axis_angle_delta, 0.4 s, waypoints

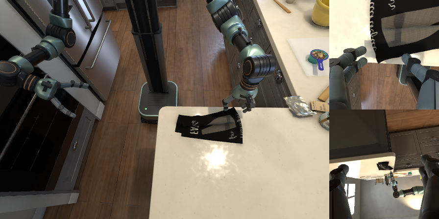R 546 -201 1075, 1 72 -69, -100 6 5, 126, tips 0 -75 145, 12 74 147, -12 74 147. L 522 491 975, 12 0 -99, 2 -100 0, 64, tips 0 41 146, 12 -40 147, -12 -40 147. Camera 859 242 1586, -47 -11 -88, -6 99 -9

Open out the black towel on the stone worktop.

right position: 0.0 0.0 0.0; rotation: 0.96 -0.26 0.11 0.1; thumb: 0.0 -0.1 0.0; index: 0.0 0.0 0.0; middle: 0.0 0.0 0.0
left position: 3.4 -3.2 1.7; rotation: 0.16 -0.56 -0.81 2.3; gripper: 12.0; thumb: 0.0 2.8 0.0; index: 0.0 -2.8 0.0; middle: 0.0 -2.8 0.0
